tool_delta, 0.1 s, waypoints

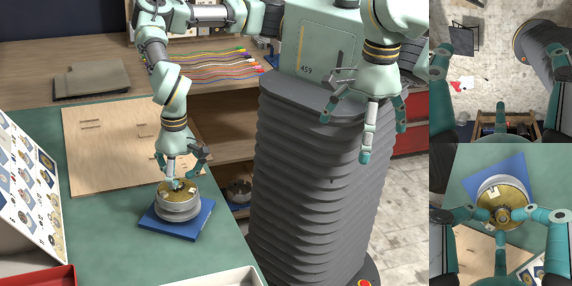R -74 709 930, 4 100 -4, -95 2 -32, 36, tips 0 -26 132, 22 13 132, -22 13 133. L 287 468 769, 0 100 0, -73 0 68, 142, tips 0 82 147, 71 -41 147, -71 -41 147. Base. Camera 1601, 1 54 84, 100 -2 0

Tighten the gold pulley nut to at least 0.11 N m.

R501499474500500500501t500500500i500500500m500500500 L500500500500500500500 B500500500
